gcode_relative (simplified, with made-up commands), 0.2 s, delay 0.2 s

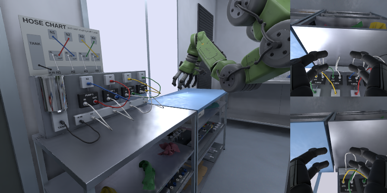R 463 -221 1031, 31 0 -95, 1 100 0, 50, tips 19 -33 132, 18 33 131, -18 33 132, -18 -33 132. L 415 3 1059, 41 -1 -91, -1 100 -1, 50, tips 19 33 132, 18 -33 132, -18 -33 132, -18 33 132. Base. Camera 44 750 1163, 63 -75 -18, -77 -64 -5

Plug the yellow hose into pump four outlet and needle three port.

M2
